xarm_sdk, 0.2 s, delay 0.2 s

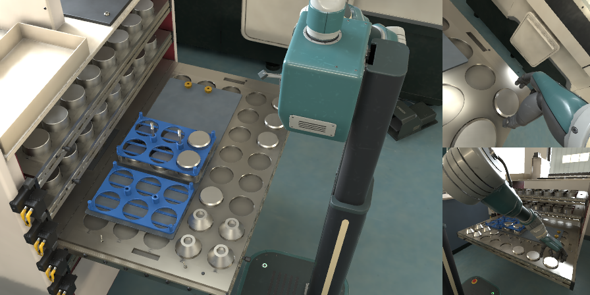R 185 -512 52, 0 -1 -100, 23 -97 1, 86, tips 15 -4 124, 23 97 125, 6 97 125, -10 40 66, -21 40 59. Base. Camera -23 999 1394, 19 -66 -73, -96 -29 1
arm.set_servo_cartesian([184.5, -511.7, 52.4, 179.6, 0.1, 13.3])
arm.set_gripper_position(757)
arm.move_thumb(14.9, -3.6, 124.4)
arm.move_index(23.3, 97.2, 125.4)
arm.move_middle(6.1, 96.7, 125.4)
arm.move_ring(-9.7, 40.0, 65.9)
arm.move_little(-20.9, 39.5, 59.4)
base.move(0.0, 0.0, 0.0)

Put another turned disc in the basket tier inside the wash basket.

arm.set_servo_cartesian([185.0, -512.9, 26.8, 179.6, 0.1, 13.3])
arm.set_gripper_position(717)
arm.move_thumb(14.9, 0.4, 124.9)
arm.move_index(23.3, 94.7, 125.9)
arm.move_middle(6.1, 94.2, 125.4)
arm.move_ring(-9.8, 40.3, 65.5)
arm.move_little(-21.5, 39.5, 58.8)
